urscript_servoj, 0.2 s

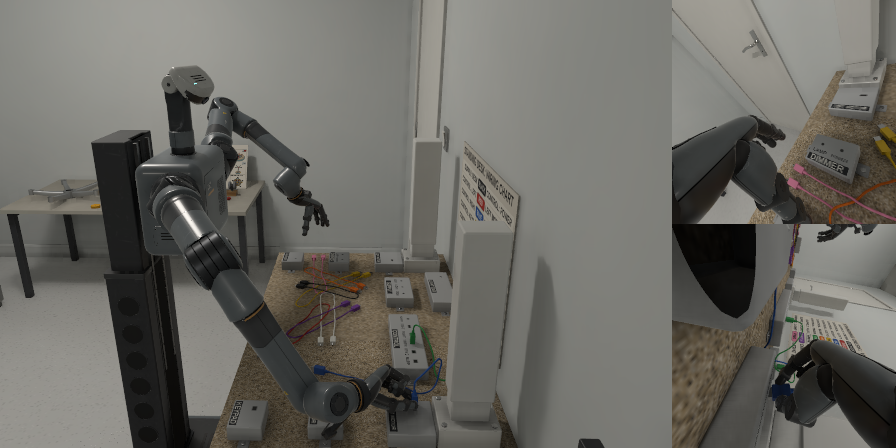R joints 57 73 -116 72 65 55 -41, 629 -431 57, 90 2 -43, 7 98 19, 2, tips 13 35 121, 25 62 125, 6 45 63, -14 43 57. L joints 59 123 -85 138 -132 58 -69, 368 414 147, 10 -6 -99, -56 -83 0, 96, tips 17 13 122, 29 -106 123, 6 -107 125, -18 -107 121. Torso joints 646. Base. Camera 496 -1399 808, -3 94 -34, 100 3 0
servoj([0.9947, 1.2697, -2.0311, 1.2627, 1.1332, 0.9671, -0.7087]) # right
rq_move(250) # right
set_thumb([0.013, 0.035, 0.121]) # right
set_index([0.025, 0.062, 0.125]) # right
set_middle([0.006, 0.045, 0.063]) # right
set_ring([-0.014, 0.043, 0.057]) # right
servoj([1.0383, 2.1393, -1.4768, 2.4097, -2.2971, 1.0078, -1.2060]) # left
rq_move(0) # left
set_thumb([0.017, 0.013, 0.122]) # left
set_index([0.029, -0.106, 0.123]) # left
set_middle([0.006, -0.107, 0.125]) # left
set_ring([-0.018, -0.107, 0.121]) # left
set_torso([0.646])
set_base([0.000, 0.000, 0.0000])

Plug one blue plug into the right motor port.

servoj([0.9729, 1.2359, -2.0381, 1.1926, 1.1349, 0.9984, -0.6645]) # right
rq_move(255) # right
set_thumb([0.025, 0.063, 0.109]) # right
set_index([0.022, 0.027, 0.106]) # right
set_middle([0.006, 0.045, 0.064]) # right
servoj([1.0426, 2.1303, -1.4717, 2.4096, -2.2927, 1.0222, -1.2061]) # left
set_base([0.000, 0.000, 0.0001])
